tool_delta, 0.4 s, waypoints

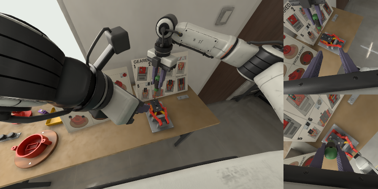R 85 346 386, 0 100 1, 68 0 -74, 33. L -10 252 185, 38 81 45, 76 0 -65, 52. Base. Head -10 49. Camera 568, 0 75 66, 100 0 0

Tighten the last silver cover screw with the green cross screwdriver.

R500499504500499609468 L500500500
